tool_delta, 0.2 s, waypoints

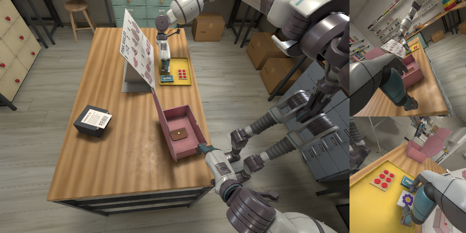R -15 735 866, 0 100 -3, 5 -3 -100, 29, tips 24 23 136, 24 92 136, 9 55 82. L 166 625 206, -8 97 25, 32 26 -91, 95, tips 21 0 153, 30 -116 155, 6 -116 154. Base. Camera 1574, 5 83 56, 100 -6 0

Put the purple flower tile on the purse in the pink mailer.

R499500489500500500485t500504499i500498499m500500498 L500500500500500500499t500500500m500500500
